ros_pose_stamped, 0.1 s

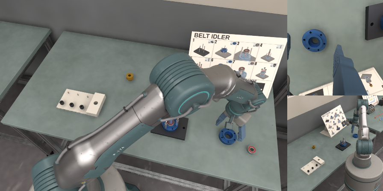R 462 -447 90, 6 14 -99, 47 87 15, 90. Base. Camera -24 -268 938, 53 17 -83, 27 -96 -3
pose: {position: {x: 0.4617, y: -0.4473, z: 0.0905}, orientation: {x: 0.245, y: 0.966, z: 0.075, w: 0.011}}
gripper: {position: 0.0900}
base: {forward: 0.0000, left: 0.0000, turn_left: 0.000}

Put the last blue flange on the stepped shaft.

pose: {position: {x: 0.4650, y: -0.4593, z: 0.0662}, orientation: {x: 0.246, y: 0.967, z: 0.070, w: 0.014}}
